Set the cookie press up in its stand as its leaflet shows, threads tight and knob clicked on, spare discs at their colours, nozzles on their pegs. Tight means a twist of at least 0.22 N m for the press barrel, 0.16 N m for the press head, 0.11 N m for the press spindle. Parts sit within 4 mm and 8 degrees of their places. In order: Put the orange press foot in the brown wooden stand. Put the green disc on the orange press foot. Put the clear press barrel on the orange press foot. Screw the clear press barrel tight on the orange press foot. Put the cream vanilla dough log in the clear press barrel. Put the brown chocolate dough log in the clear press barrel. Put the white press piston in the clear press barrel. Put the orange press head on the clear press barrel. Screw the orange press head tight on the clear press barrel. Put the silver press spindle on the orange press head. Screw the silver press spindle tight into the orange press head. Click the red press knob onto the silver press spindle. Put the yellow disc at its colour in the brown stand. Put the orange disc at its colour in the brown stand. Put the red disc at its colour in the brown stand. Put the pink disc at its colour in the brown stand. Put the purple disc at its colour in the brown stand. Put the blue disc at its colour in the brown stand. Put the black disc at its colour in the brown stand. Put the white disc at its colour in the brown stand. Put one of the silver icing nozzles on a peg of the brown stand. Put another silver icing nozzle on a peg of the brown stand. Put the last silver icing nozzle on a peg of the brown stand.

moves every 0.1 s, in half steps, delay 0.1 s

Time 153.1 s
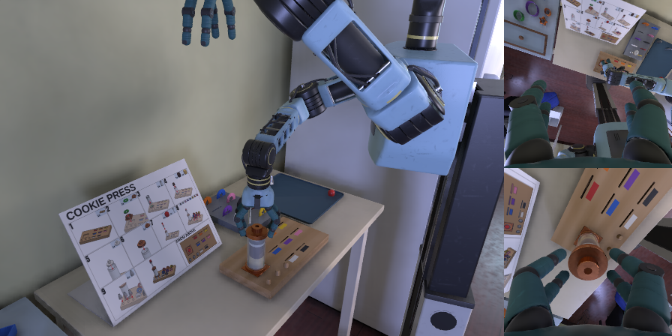C525 R504644470500600500600500494059t519463631i519538631m481537631r481463631e542570533 L476516445501600501533499594112t519566631i519434631m481434631r481566631e513497387

hold
Rt500505500i500495500m500495500r500505500
hold
Rt500505500i500495500m500495500r500505500
Rt500505500i500495500m500495500r500505500
Rt500505500i500495500m500495500r500505500
Rt500505500i500495500m500495500r500505500
Rt500499500i500495500m500499500r500500499
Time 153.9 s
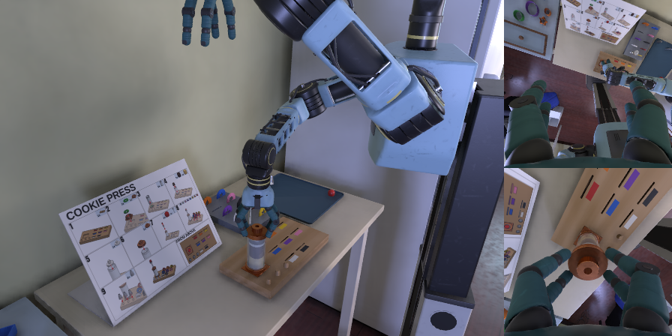C525 R504644470500600501600500493045t519470631i519531631m481531631r481469631e542570533 L476516445501600501533499594112t519566631i519434631m481434631r481566631e513497387

Rt500502500i500496499m500495499r500504499
Rt500506499i500491498m500490498r500510498
Rt500510498i500487497m500485497r500515497
R501500502500514500500m500486497
R502500503500538500500
R504500502500570500500i500487497
R504500502500602500500
R503500501498624501500
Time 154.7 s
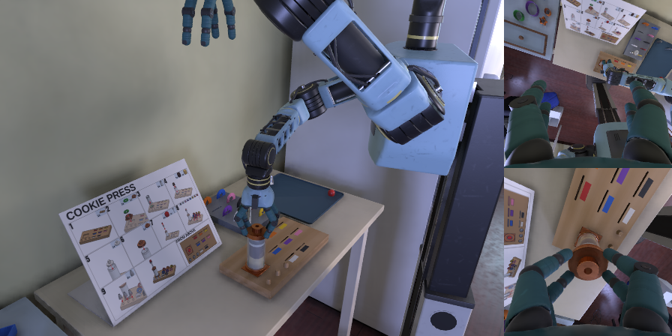C525 R504644470500600501596500474042t519471631i519529631m481529631r481471631e542571533 L476516445501600501533499594112t519566631i519434631m481434631r481566631e513497387

R504500502500634500500e512520497
R504500502500636500500
R504500502500636500500
R503502501500636500500
R503500501500636500500
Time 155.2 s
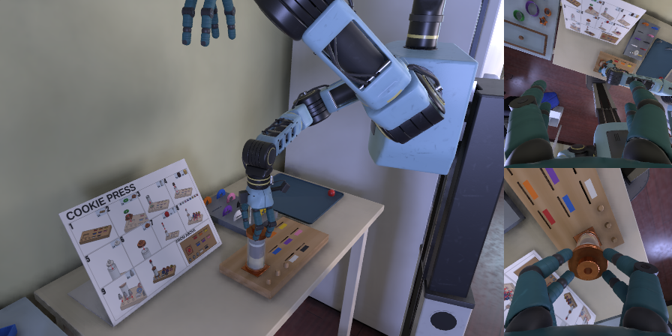C525 R504644470500600500531500405041t519471631i519529631m481529631r481471631e545576533 L476516445501600501533499594112t519566631i519434631m481434631r481566631e513497387

R504500502500636500500
R504500502501638502500
R503500501501638502500e517526489
R503500501500636500500
R501500502500636500500
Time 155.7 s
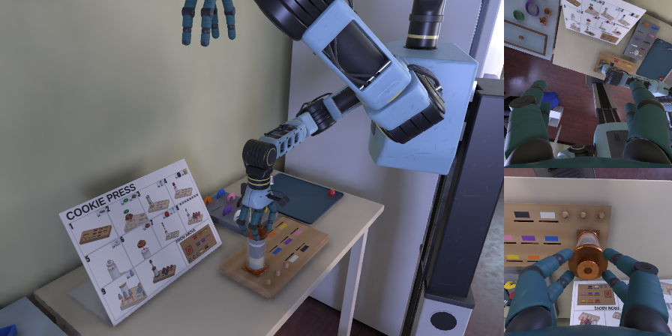C525 R504644469500600500433501425041t519471631i519529631m481529631r481471631e550582531 L476516445501600501533499594112t519566631i519434631m481434631r481566631e513497387

R502500503500636500500
R504500502501636502500
R503500501501636502500
R503500501501636502500e521526477
R501500502500636500500
